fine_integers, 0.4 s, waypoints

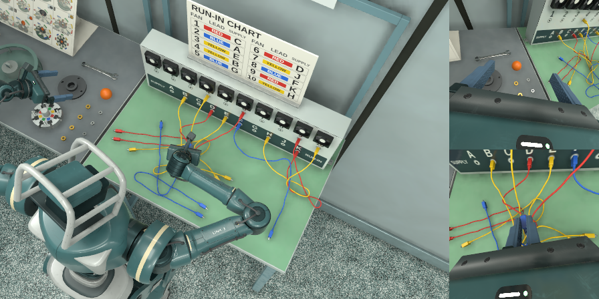R 461 -87 114, 65 19 -74, 29 -96 0, 11. L 415 413 211, 75 -39 -53, -46 -89 0, 110. Base. Camera -130 -476 1593, 39 16 -90, 47 -88 4
46050,-8740,11401,-28040,-4085,-10873,1070,41540,41264,21050,24938,-6017,13768,11000,0,0,0

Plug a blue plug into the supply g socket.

49911,-17727,11757,-28625,-2333,-11209,0,41569,41284,21043,24943,-6016,13772,11000,24,2,3
